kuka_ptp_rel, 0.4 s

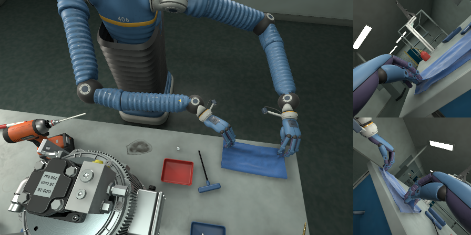R joints 76 -15 -91 79 -13 -45 81, 625 587 30, 46 54 -71, 45 54 71, 0, tips 14 37 144, 20 47 143, 6 47 144, -10 42 137. L joints 152 114 -144 97 125 -9 -55, 641 818 29, 69 0 -72, -72 0 -69, 0, tips 13 -40 143, 27 -41 142, 5 -49 144, -11 -42 137. Torso joints 203. Camera 955 381 837, -46 -5 -88, -13 99 1

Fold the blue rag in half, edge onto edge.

L: PTP_REL {A1 0.20, A2 0.05, A3 -0.05, A4 -0.15, A5 0.04, A6 -0.18, A7 -0.11}
